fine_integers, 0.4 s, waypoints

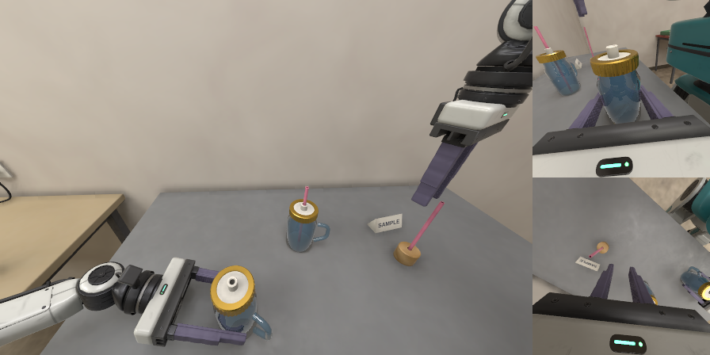R 385 -352 252, 0 1 -100, -38 93 1, 36. L 318 15 52, -17 -95 -26, -99 17 0, 80. Base. Camera 159 -11 462, 83 -11 -54, -13 -99 0
38471,-35221,25160,6023,-30828,-151,3611,31838,1520,5231,12564,-14892,9564,7960,0,0,0

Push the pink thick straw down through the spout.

40051,-42484,23660,6090,-30860,-21,3611,31828,1496,5236,12537,-14933,9684,7175,-46,-1,-1
